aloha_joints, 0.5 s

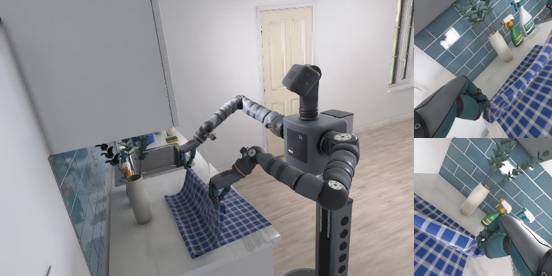R joints -33 118 22 104 -106 26 -135, 531 -313 164, 25 1 -97, 97 8 25, 0, tips 15 41 124, 22 53 127, 2 49 125, -13 46 122, -28 49 109. L joints 80 40 -71 114 47 -74 54, 512 56 168, 22 -7 -97, -92 30 -23, 0, tips 13 -46 121, 22 -47 124, 3 -49 127, -12 -47 122, -28 -49 109. Torso joints 770. Camera 752 790 673, -29 -90 -32, -93 34 -13
[1.398, 0.700, -1.233, 1.982, 0.828, -1.291, 0.948, 0.00, 0.013, -0.046, 0.121, 0.022, -0.047, 0.124, 0.003, -0.049, 0.127, -0.012, -0.047, 0.122, -0.028, -0.049, 0.109, -0.572, 2.060, 0.382, 1.818, -1.849, 0.460, -2.354, 0.00, 0.015, 0.041, 0.124, 0.022, 0.053, 0.127, 0.002, 0.049, 0.125, -0.013, 0.046, 0.122, -0.028, 0.049, 0.109, 0.770]

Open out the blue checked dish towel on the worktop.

[1.296, 0.707, -1.295, 2.109, 0.859, -1.387, 1.011, 0.00, 0.020, -0.072, 0.106, 0.019, -0.027, 0.114, 0.005, -0.036, 0.119, -0.012, -0.046, 0.122, -0.028, -0.049, 0.109, -0.535, 1.990, 0.246, 1.928, -1.790, 0.543, -2.455, 0.00, 0.020, 0.075, 0.105, 0.019, 0.030, 0.115, 0.005, 0.040, 0.119, -0.013, 0.047, 0.122, -0.028, 0.049, 0.109, 0.770]
